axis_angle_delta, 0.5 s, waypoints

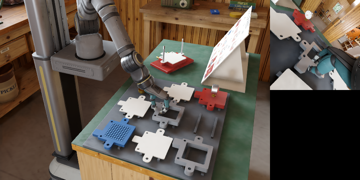R 494 -235 31, 0 0 -100, 100 -1 0, 11, tips 13 25 104, 18 48 106, 3 49 105. Base. Camera 720 -1025 657, -32 77 -55, 93 38 -1

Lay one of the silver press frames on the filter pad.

position: 0.0 0.0 0.8; gripper: 0.0; thumb: 0.4 3.2 -1.6; index: -0.2 -2.5 -1.3; middle: 0.1 -1.0 -0.5
